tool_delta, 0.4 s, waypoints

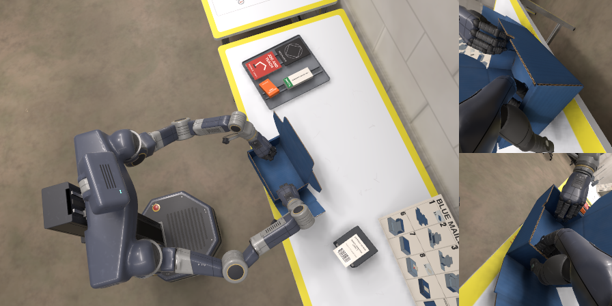R 78 1499 308, 8 100 4, -44 0 90, 0, tips 18 55 118, 22 67 123, 4 67 122, -13 79 122, -28 80 109. L 8 1521 544, 38 88 28, -42 -10 90, 59, tips 14 4 124, 18 -66 120, 6 -73 122, -14 -67 123, -22 -60 106. Base. Camera 2353, -10 94 33, 99 10 0

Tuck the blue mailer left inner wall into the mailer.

R501500505501500501500t505525481i500490498m500491498r500500500l500500500 L496502491502500492503t500499501i503494504m499499502r502493499l495485503 B500500500
